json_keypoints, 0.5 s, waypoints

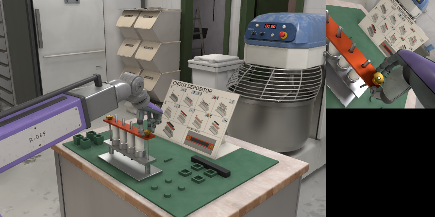R 715 118 1099, -2 0 -100, 97 26 -2, 37, tips 16 22 122, 24 73 123, 6 73 123, -8 30 75, -18 31 66. Base. Camera -36 -784 1550, 65 70 -30, 74 -68 0
{"arm": {"points": [717.0, 117.5, 1218.8, 687.4, 110.7, 1099.3, 742.0, 125.4, 1098.3], "thumb": [15.5, 21.8, 122.2], "index": [24.0, 73.4, 122.8], "middle": [6.2, 73.2, 123.1], "ring": [-8.0, 29.9, 74.9], "little": [-17.5, 31.4, 65.7]}, "base": [0.0, 0.0, 0.000]}

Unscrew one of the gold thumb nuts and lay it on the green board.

{"arm": {"points": [716.1, 120.2, 1219.6, 697.6, 142.1, 1099.7, 733.9, 98.3, 1099.5], "thumb": [15.9, 21.2, 122.2], "index": [24.1, 73.5, 122.7], "middle": [6.2, 73.3, 123.0], "ring": [-9.1, 31.4, 78.2], "little": [-17.7, 32.0, 70.4]}, "base": [0.0, -0.2, 0.000]}
